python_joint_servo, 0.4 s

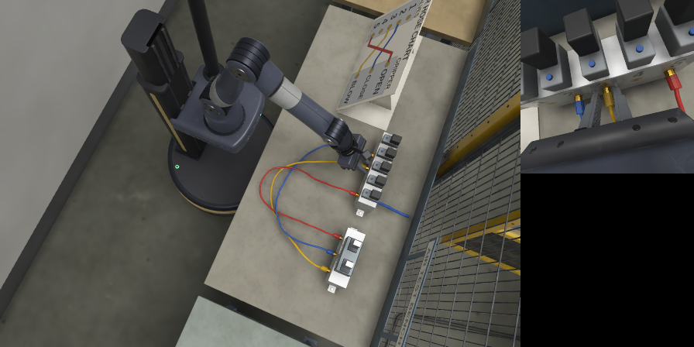R joints 4 26 92 6 26 -10, 610 -25 909, 59 1 -80, 2 -100 0, 22. Torso joints 379. Base. Camera 502 -540 2292, -14 24 -96, 91 41 -3
arm.servo_j([0.065, 0.461, 1.600, 0.111, 0.447, -0.167])
arm.gripper.move(0.022)
torso.move(0.379)
base.move(0.000, 0.000, 0.000)

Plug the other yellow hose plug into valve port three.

arm.servo_j([0.066, 0.442, 1.602, 0.110, 0.463, -0.167])
